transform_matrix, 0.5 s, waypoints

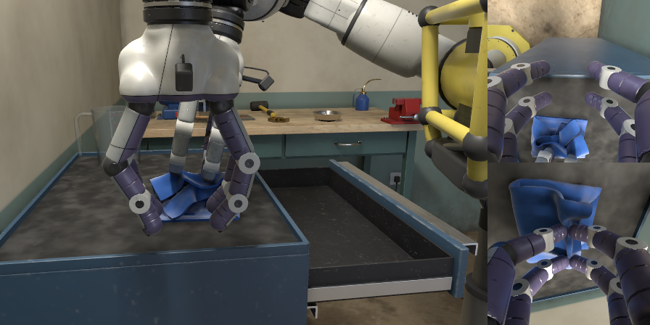R 622 191 1037, 15 26 -95, -31 93 20, 1, tips 29 -14 232, 29 12 232, -29 13 231, -29 -12 231. L 574 397 1037, -1 0 -100, 95 32 -1, 60, tips 29 43 235, 29 -43 235, -29 -43 234, -29 43 235. Camera 404 945 1242, 16 -96 -24, -99 -16 0
right matrix: -0.940 -0.306 0.154 0.622 -0.261 0.931 0.257 0.191 -0.222 0.202 -0.954 1.037; gripper: 0.001; thumb: 0.029 -0.014 0.232; index: 0.029 0.012 0.232; middle: -0.029 0.013 0.231; ring: -0.029 -0.012 0.231
left matrix: -0.317 0.949 -0.005 0.574 0.949 0.317 0.000 0.397 0.002 -0.005 -1.000 1.037; gripper: 0.060; thumb: 0.029 0.043 0.235; index: 0.029 -0.043 0.235; middle: -0.029 -0.043 0.234; ring: -0.029 0.043 0.235

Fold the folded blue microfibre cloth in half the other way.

right matrix: -0.931 -0.297 0.214 0.623 -0.240 0.937 0.254 0.195 -0.276 0.185 -0.943 1.029; gripper: 0.000; thumb: 0.029 0.009 0.221; index: 0.029 -0.023 0.213; middle: -0.029 -0.021 0.213; ring: -0.029 0.022 0.213
left matrix: -0.316 0.949 -0.008 0.574 0.949 0.316 0.002 0.397 0.005 -0.007 -1.000 1.037; middle: -0.029 -0.043 0.235
